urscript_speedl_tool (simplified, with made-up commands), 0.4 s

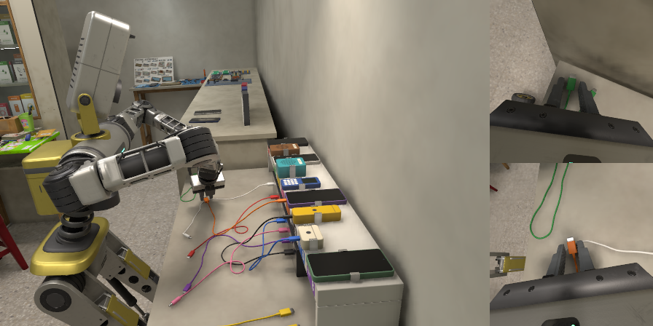R -175 582 1161, -18 82 54, 95 0 33, 23. L -251 585 1409, -11 87 48, 98 0 22, 28. Base. Camera 610, -2 37 93, 100 6 0

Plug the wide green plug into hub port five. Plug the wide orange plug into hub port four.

right: speedl(in_tool([-0.005, -0.002, 0.015, 0.01, -0.04, -0.01]), a=5)
right: rq_move(202)
left: speedl(in_tool([-0.009, 0.001, 0.014, 0.00, 0.00, 0.00]), a=5)
left: rq_move(190)
set_base([0.000, 0.000, 0.000])
